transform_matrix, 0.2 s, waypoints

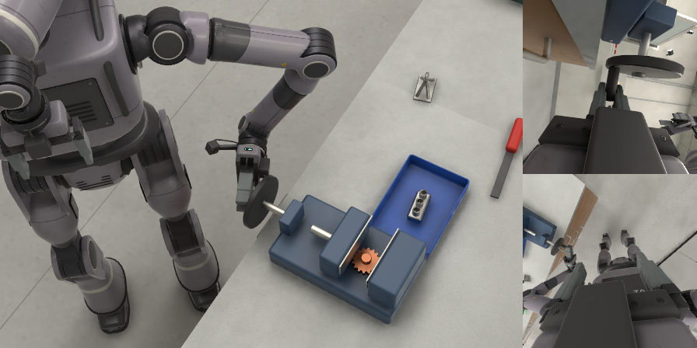R 339 38 444, 0 0 -100, 0 -100 0, 94. L 254 324 30, 94 -31 10, -8 8 99, 17. Camera 1112 306 1507, -53 4 -85, 21 97 -9
right matrix: 1.000 0.000 0.000 0.339 0.000 -1.000 0.000 0.038 0.000 0.000 -1.000 0.444; gripper: 0.094
left matrix: 0.320 -0.076 0.944 0.254 0.946 0.076 -0.315 0.324 -0.048 0.994 0.096 0.030; gripper: 0.017

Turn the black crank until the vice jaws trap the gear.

right matrix: 1.000 0.000 0.000 0.339 0.000 -1.000 0.001 0.037 0.000 -0.001 -1.000 0.444
left matrix: 0.325 -0.077 0.943 0.279 0.945 0.077 -0.319 0.299 -0.048 0.994 0.098 0.043; gripper: 0.015
